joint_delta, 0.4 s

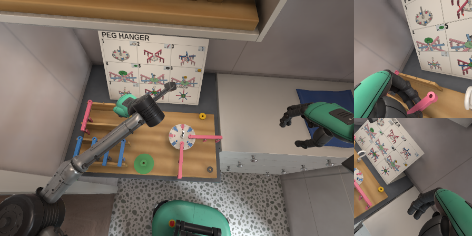R joints 158 35 -133 111 -60 47 -151, 452 -68 348, -1 -1 -100, 87 50 -2, 40, tips 15 19 124, 23 74 125, 7 74 125, -10 41 66, -22 39 60. L joints 70 67 -62 109 45 -103 92, 493 380 172, 0 2 -100, -51 -86 -1, 7, tips 15 -34 124, 23 -56 125, 7 -55 125, -10 -43 56, -22 -41 51. Torso joints 321. Base. Camera 257 215 747, 40 2 -92, 18 -98 6

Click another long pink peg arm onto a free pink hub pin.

R500500500500500500500499t500500500i500499500m500500500r500500500l500500500 L462554507618529641362493t502480493i498509496m499510495r500500500l501501500 B500500500
